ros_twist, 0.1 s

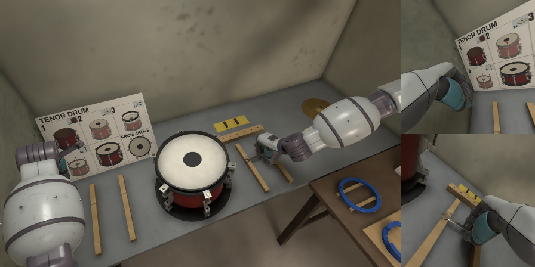R 559 -423 34, 7 -10 -99, 92 -37 10, 5, tips 21 45 153, 30 70 154, 6 70 154. L 973 260 181, 0 0 -100, -100 -8 0, 6, tips 21 -45 154, 30 -71 155, 6 -72 154. Base. Camera 323 218 877, 47 -47 -75, -71 -70 0

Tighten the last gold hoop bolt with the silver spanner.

right_twist: {linear: {x: 0.000, y: 0.000, z: 0.000}, angular: {x: 0.00, y: 0.00, z: 0.00}}
right_gripper: {position: 0.000}
right_thumb: {thumb_x: 0.000, thumb_y: 0.000, thumb_z: 0.000}
right_index: {index_x: 0.000, index_y: 0.000, index_z: 0.000}
right_middle: {middle_x: 0.000, middle_y: 0.000, middle_z: 0.000}
left_twist: {linear: {x: 0.000, y: 0.000, z: 0.000}, angular: {x: 0.00, y: 0.00, z: 0.00}}
left_gripper: {position: 0.007}
left_thumb: {thumb_x: 0.000, thumb_y: 0.000, thumb_z: 0.000}
left_index: {index_x: 0.000, index_y: 0.000, index_z: 0.000}
left_middle: {middle_x: 0.000, middle_y: 0.000, middle_z: 0.000}
cmd_vel: {linear: {x: 0.000, y: 0.000}, angular: {z: 0.00}}
